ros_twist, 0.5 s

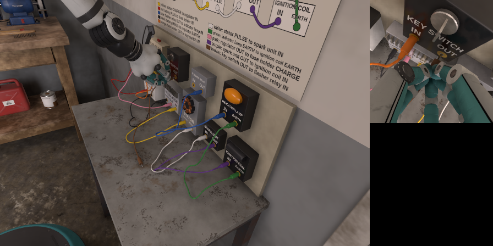R 692 -161 212, 72 -4 -69, -41 -83 -38, 5, tips 0 -9 147, 7 -1 147, 4 9 148, -8 11 147, -10 -4 147. Base. Camera 216 -711 553, 59 55 -59, 71 -70 5

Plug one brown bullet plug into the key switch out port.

twist: {linear: {x: 0.001, y: -0.003, z: 0.005}, angular: {x: 0.00, y: 0.00, z: 0.00}}
gripper: {position: 0.000}
thumb: {thumb_x: 0.000, thumb_y: 0.000, thumb_z: 0.000}
index: {index_x: 0.000, index_y: 0.000, index_z: 0.000}
middle: {middle_x: 0.000, middle_y: 0.000, middle_z: 0.000}
ring: {ring_x: 0.000, ring_y: 0.000, ring_z: 0.000}
little: {little_x: 0.000, little_y: 0.000, little_z: 0.000}
cmd_vel: {linear: {x: 0.000, y: 0.000}, angular: {z: 0.000}}
